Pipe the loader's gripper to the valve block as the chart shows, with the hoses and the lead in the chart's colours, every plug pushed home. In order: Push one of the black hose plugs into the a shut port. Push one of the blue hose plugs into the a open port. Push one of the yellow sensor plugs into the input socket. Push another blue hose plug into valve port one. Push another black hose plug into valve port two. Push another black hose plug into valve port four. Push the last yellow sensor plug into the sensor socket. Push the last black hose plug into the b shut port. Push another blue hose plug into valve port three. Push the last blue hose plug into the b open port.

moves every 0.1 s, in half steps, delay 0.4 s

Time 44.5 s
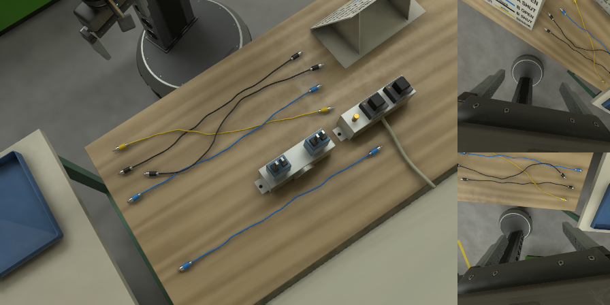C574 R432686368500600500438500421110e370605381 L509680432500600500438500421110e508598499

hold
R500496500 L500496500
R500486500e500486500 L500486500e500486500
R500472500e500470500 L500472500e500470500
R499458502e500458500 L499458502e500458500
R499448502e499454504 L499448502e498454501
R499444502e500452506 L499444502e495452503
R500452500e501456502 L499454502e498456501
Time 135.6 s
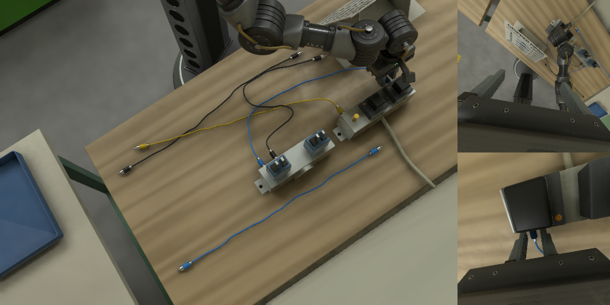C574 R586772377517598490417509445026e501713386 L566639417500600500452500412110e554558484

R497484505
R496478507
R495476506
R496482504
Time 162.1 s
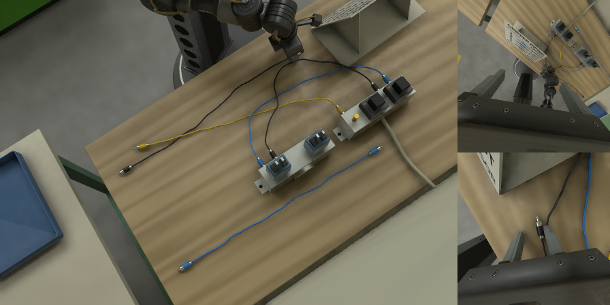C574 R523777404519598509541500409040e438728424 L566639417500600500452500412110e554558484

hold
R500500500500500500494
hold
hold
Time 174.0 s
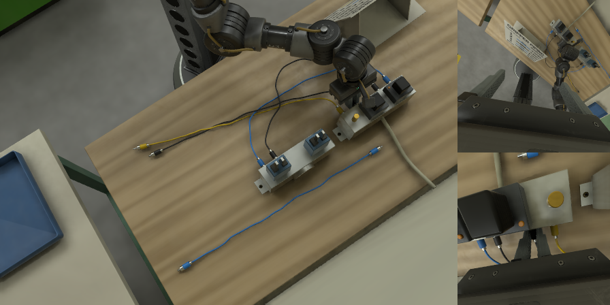C574 R562772361517598487417507445012e480724392 L567639417500600500452500412110e554558484

R499496502
R500494500500500500515
R500494500500500500512
hold
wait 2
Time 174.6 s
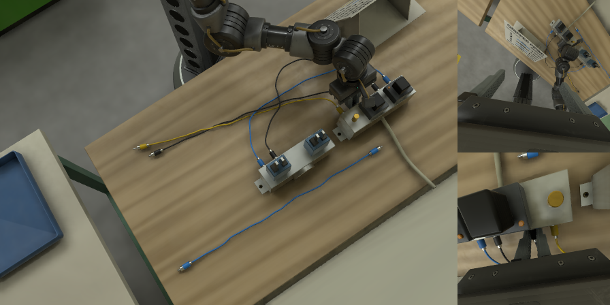C574 R562772361517598487417507445012e480724392 L567639417500600500452500412110e554558484

hold
R500500500
R499492502
R498484504
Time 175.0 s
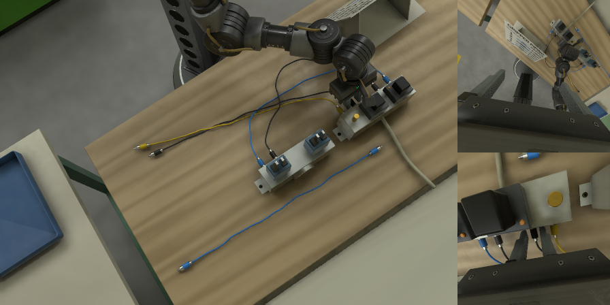C574 R562771361517598487417507445024e480724392 L566639417500600500452500412110e554558484

R496474504
R496470504
R498480504
hold
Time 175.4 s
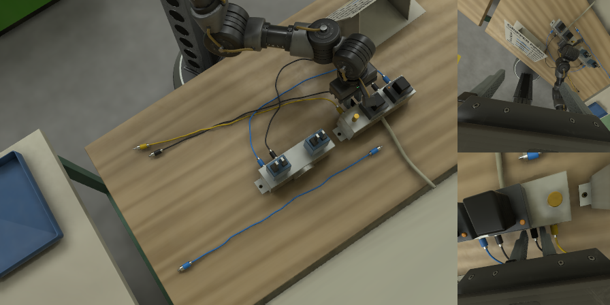C574 R562770361517598487417507445024e480724391 L567639417500600500452500412110e554558484

hold
R484494501498500499506
R467488499497500501500
R450484493496500500500
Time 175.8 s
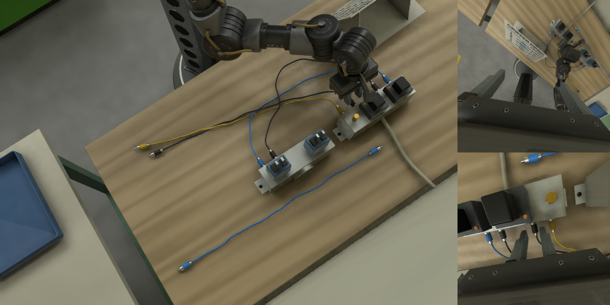C574 R561766362517598487417507445024e479724389 L566639417500600500452500412110e554558484

R437480488496500500500
R426480483495500502500
R419482479496502503500
R412486478496506503500
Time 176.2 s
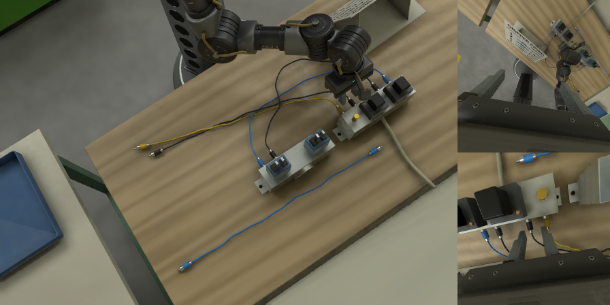C574 R557764362517597485417506445030e476725388 L567639417500600500452500412110e554558484

R412490478496510503500
R407492476496518503500
R405492475499528502500e419486461
R405492475499534502500
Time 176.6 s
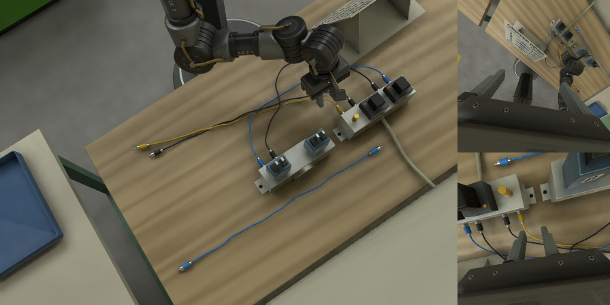C574 R541760358516597482416504445030e462726382 L566639417500600500452500412110e554558484

R409494476498538504500
R410496479498538504500
R411496477499540502500
R413500481499538502500
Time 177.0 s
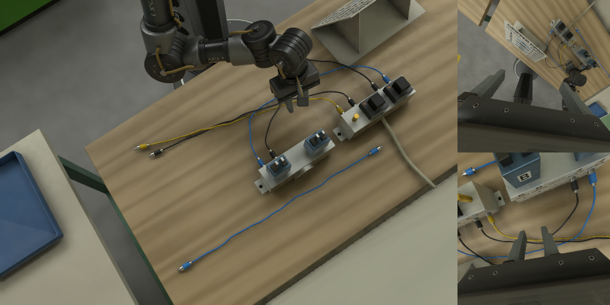C574 R521758354512597478409502459030e444725376 L566639417500600500452500412110e554558484

R416504485499534502500
R419504488499532502500
R422502490500532500500
R427498490500532500500
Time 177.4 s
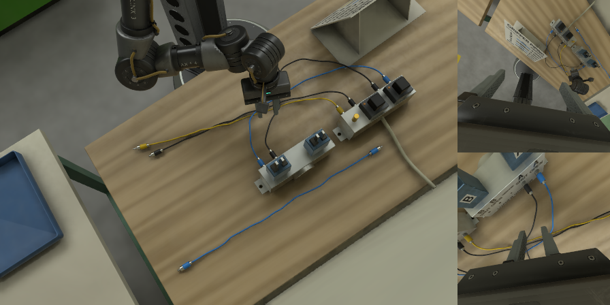C574 R502757349504597475401501486030e428720369 L567639417500600500452500412110e554558484

R428498491499532502500
R429498493499532502500
R429500493499532502500
R430500492497532501500
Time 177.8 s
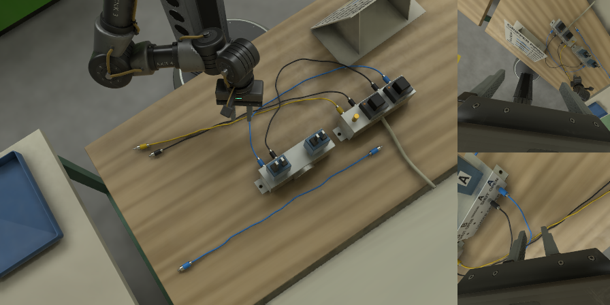C574 R483757346497597474401501513030e412714369 L566639417500600500452500412110e554558484

R430500492497534501500
R434502494499532502500
R435502492499532502500
R435502492499532502500
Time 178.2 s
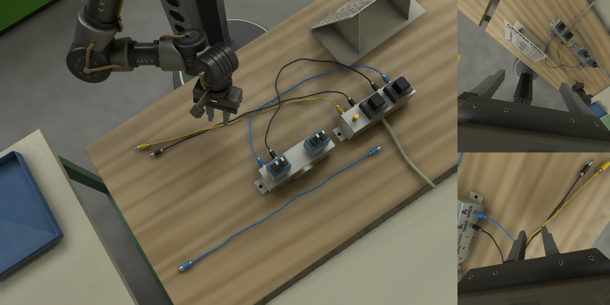C574 R470757345491596475406500533030e404710370 L566639417500600500452500412110e554558484

R432502493499534502500
R431502494499534502500e468480520
R432504497496532503500
R432508497496532503500
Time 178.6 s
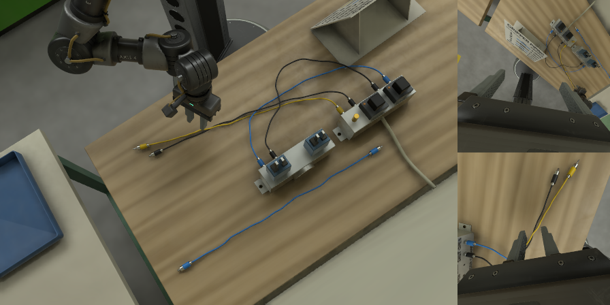C574 R456757343485596477416500554030e395706374 L566639417500600500452500412110e554558484

R432512497498530504500
R435512496498528504500
R445510497498526504500
R459508497499522502500
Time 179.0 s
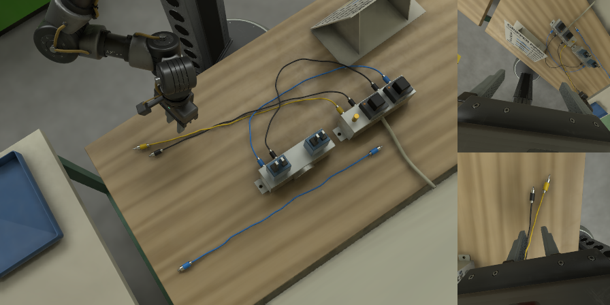C574 R442758343479596480432500573030e389702379 L566639417500600500452500412110e554558484

R472506497499514502500
R485502499499508502500
hold
hold
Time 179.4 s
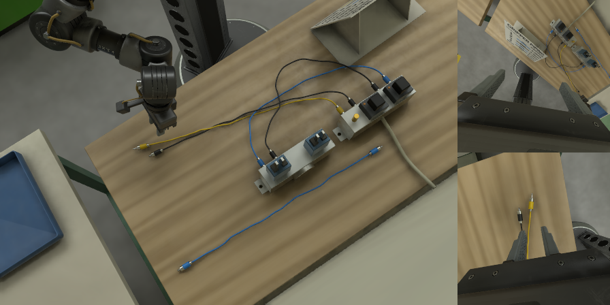C574 R429761342474595484448500585030e386702387 L566639417500600500452500412110e554558484

hold
R496504498500502500503
R491506495500506500500
R488510489501512498500e513520518
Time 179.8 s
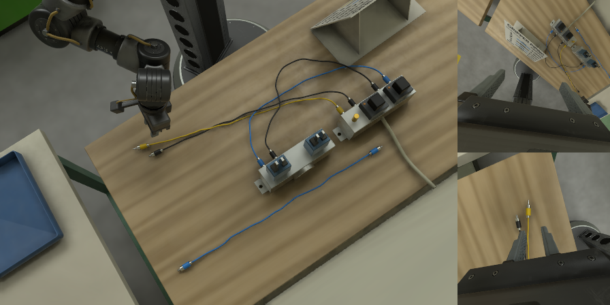C574 R426761342473595485453500588030e386702389 L566639417500600500452500412110e554558484

R485514486501514498497e523528530
R481520484501516498500
R481522484501516498500
R481526484499514497500e539536529
